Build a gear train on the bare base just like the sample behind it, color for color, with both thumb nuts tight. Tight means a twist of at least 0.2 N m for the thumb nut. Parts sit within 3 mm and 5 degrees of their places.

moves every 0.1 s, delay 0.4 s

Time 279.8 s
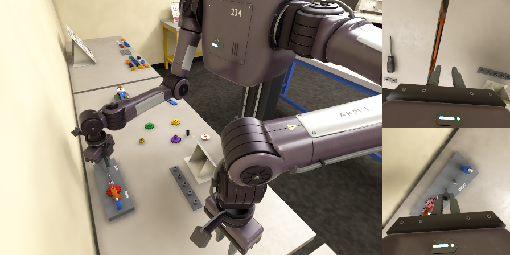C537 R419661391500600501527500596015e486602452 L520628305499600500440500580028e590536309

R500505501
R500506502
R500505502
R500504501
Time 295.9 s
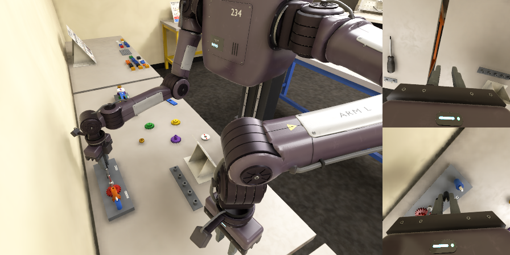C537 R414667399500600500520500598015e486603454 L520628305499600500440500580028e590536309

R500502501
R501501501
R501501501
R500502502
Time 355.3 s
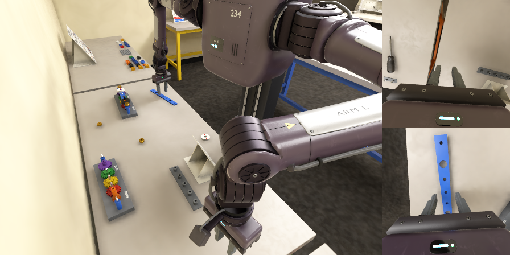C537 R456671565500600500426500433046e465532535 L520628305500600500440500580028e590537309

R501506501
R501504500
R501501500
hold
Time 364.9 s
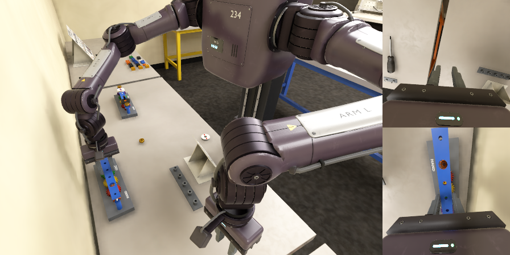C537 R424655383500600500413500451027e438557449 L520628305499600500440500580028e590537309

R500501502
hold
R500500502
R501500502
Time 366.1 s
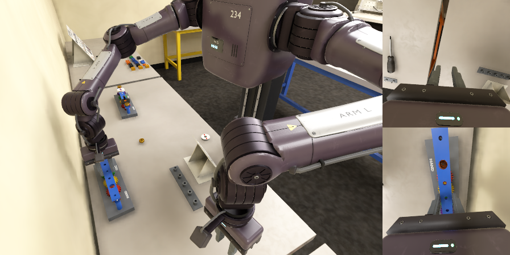C537 R424657383500600500413500451027e439557449 L520628305499600500440500580028e590537309

hold
hold
R501500501
R501501501
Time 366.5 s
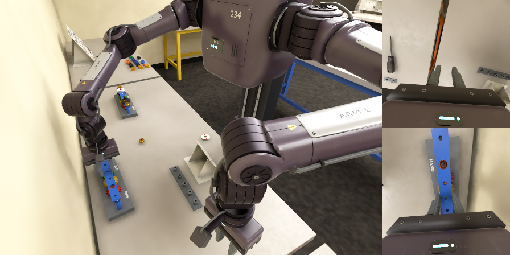C537 R424657383500600500413500451027e439558449 L520628305499600500440500580028e590537309

R500501502
R500501502
R501502502
hold
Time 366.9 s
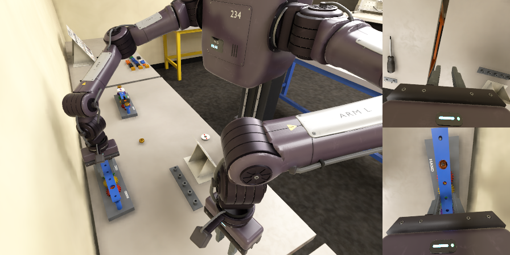C537 R424658383500600500413500451027e439558448 L520628305499600500440500580028e590537309

R501501501
R500501501
R500501502
R501501502
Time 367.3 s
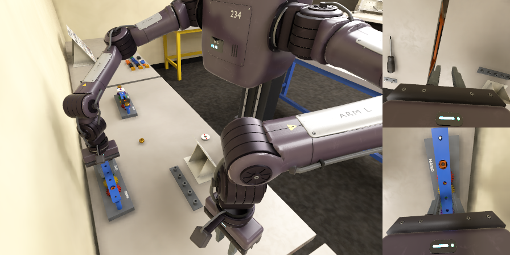C537 R424659383500600500413500451027e439558448 L520628305499600500440500580028e590537309

R501501502
R501501501
R500501501
R500501502
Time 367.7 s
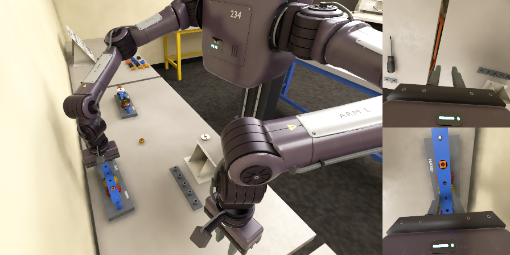C537 R424660383500600500413500451027e440559448 L520628305499600500440500580028e590537309

R500501502
R500501502
R501501501
R501501501
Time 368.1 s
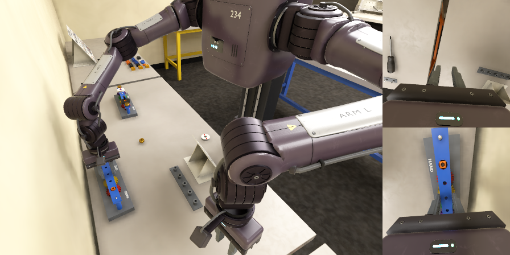C537 R424661383500600500413500451027e440559448 L520628305499600500440500580028e590537309

R500501502
R500501502
R500501502
R500501502
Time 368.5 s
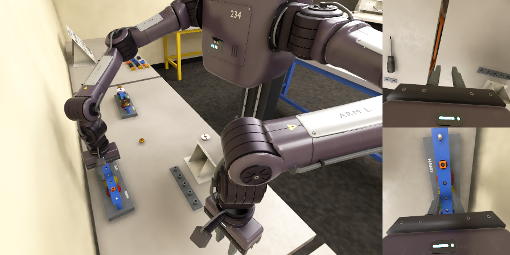C537 R424661383500600500413500451027e440560447 L520628305499600500440500580028e590537309

R500501502
R500501501
R500501502
R501499502
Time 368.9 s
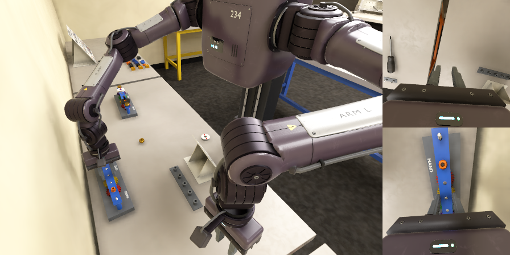C537 R424662383500600500413500451027e440560447 L520628305499600500440500580028e590537309

hold
hold
hold
hold
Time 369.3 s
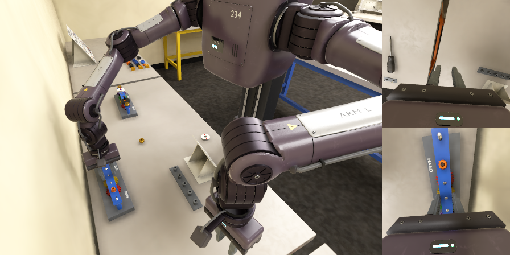C537 R424662383500600500413500451027e440560447 L520628305499600500440500580028e590537309

hold
R500499501500500500514
R500499501500500500509
hold
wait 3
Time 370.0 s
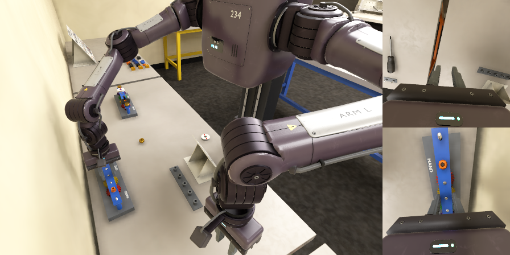C537 R424662383500600500413500451027e440560447 L520628305499600500440500580028e590537309

hold
hold
R501494502
R500488502
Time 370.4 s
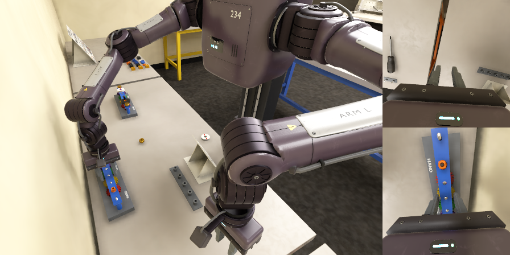C537 R424662383500600500413500451036e440560447 L520628305499600500440500580028e590537309

R500482503
R500479505
R495482515500503500500
R489487526500506500500
R484494537500509500500
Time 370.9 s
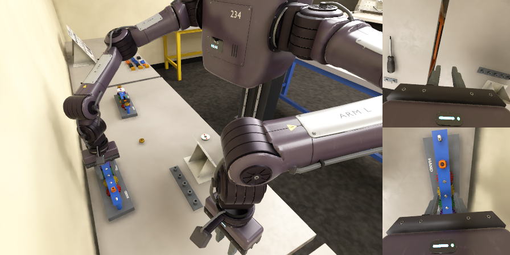C537 R424658383500600500413500451036e439558449 L520628305499600500440500580028e590537309

R481500542499511500504
R480502545500511500500
R480501544500510500500
R482501543500510500500
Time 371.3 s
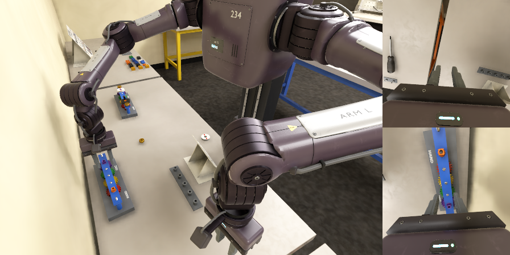C537 R419652393500600500409500459036e435555460 L520629305499600500440500580028e590537309

R482502542500511500500e500495527
R481503542500511500500
R479503543500511500500
R480503544500511500500
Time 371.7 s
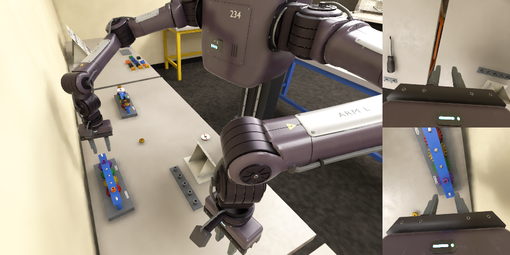C537 R410653412499600500403499474040e434555477 L520628305499600500440500580028e590537309

R481503544500510500503
R481504543500508500500
R480504542500507500500
R480506543500505500500
